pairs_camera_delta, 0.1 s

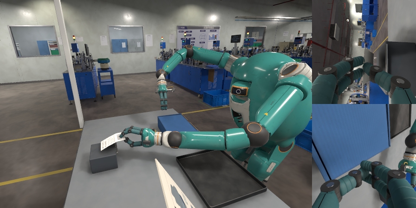R 48 22 999, 6 93 -35, 2 -35 -93, 0, tips 0 0 143, 12 2 146, -12 2 146. L -147 148 745, -98 -3 17, 3 94 33, 0, tips 0 6 145, 12 -7 147, -12 -7 146. Base. Camera 1304, -3 -94 -33

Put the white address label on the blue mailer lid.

R: position x=+0 y=+0 z=+0 thumb thumb_x=+0 thumb_y=+2 thumb_z=-1 index index_x=+0 index_y=-4 index_z=-2 middle middle_x=+0 middle_y=-4 middle_z=-2 | L: thumb thumb_x=+0 thumb_y=-7 thumb_z=-3 index index_x=+0 index_y=+7 index_z=-3 middle middle_x=+0 middle_y=+5 middle_z=-2 | base forward=+0 left=+0 turn_left=+0.0
